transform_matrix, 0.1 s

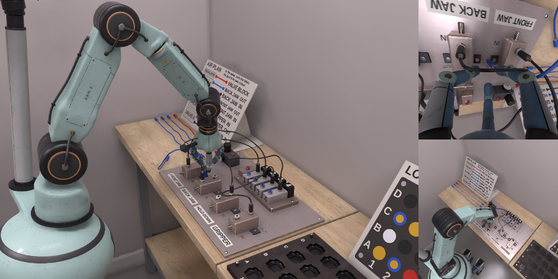R 423 -30 76, 14 23 -96, 50 82 27, 34, tips 0 -25 147, 21 12 147, -22 13 147. Camera -279 -1015 755, 53 73 -44, 81 -59 -2
matrix: -0.854 0.501 0.139 0.423 0.520 0.821 0.235 -0.030 0.003 0.273 -0.962 0.076; gripper: 0.034; thumb: 0.000 -0.025 0.147; index: 0.021 0.012 0.147; middle: -0.022 0.013 0.147

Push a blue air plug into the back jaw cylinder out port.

matrix: -0.854 0.501 0.139 0.424 0.520 0.822 0.234 -0.029 0.003 0.272 -0.962 0.076
